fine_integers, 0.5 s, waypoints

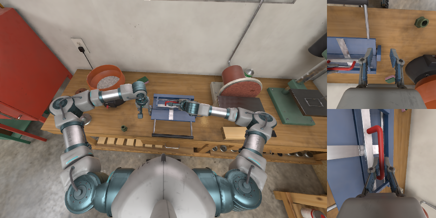R 529 -95 145, 63 30 -72, 76 -6 65, 11. L 429 116 190, 0 -1 -100, 7 100 -1, 45. Camera 56 -1 866, 50 0 -86, 0 -100 0
52852,-9514,14479,18457,19483,10207,1106,42875,11635,18960,1057,31394,-80,4549

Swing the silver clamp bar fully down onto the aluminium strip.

52192,-9452,12447,17915,19262,10496,38,42976,11687,18928,1058,31432,-15,4549
